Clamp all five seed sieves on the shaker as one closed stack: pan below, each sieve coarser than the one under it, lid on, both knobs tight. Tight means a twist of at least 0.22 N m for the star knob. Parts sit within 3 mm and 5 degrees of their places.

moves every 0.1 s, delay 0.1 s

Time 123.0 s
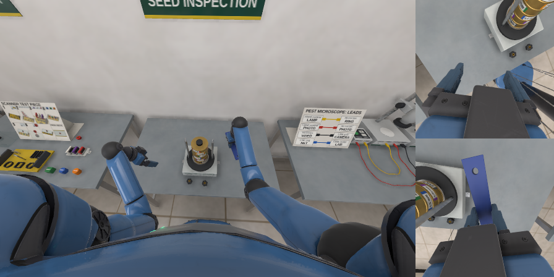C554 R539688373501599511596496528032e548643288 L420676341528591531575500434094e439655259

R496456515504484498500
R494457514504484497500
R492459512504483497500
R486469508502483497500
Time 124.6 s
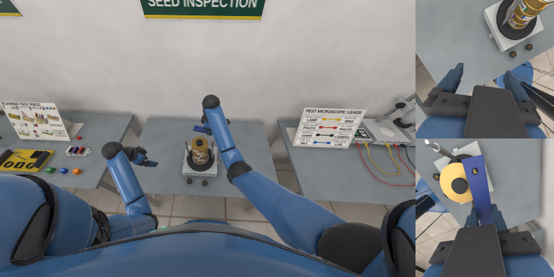C554 R501661376500599511521489597032e530630300 L420676341528591531575500434094e439655259

R468500485495490499500
R476502486495492500500
R484504489495495501500
R491505492496497501500
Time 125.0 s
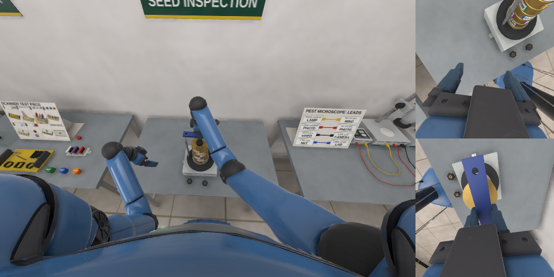C554 R488662370500600503507497600032e523627300 L420676341528591531575499434094e440655259

R496503494
R499501497499499500500
hold
hold
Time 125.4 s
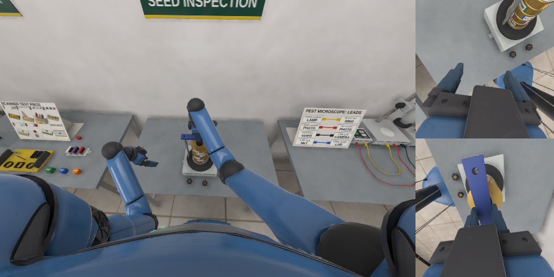C554 R486663368500600500505500600032e522626300 L420676341528591531575500434094e439655259

R500499499
hold
R501500500
R502501500500501500500
R502501500
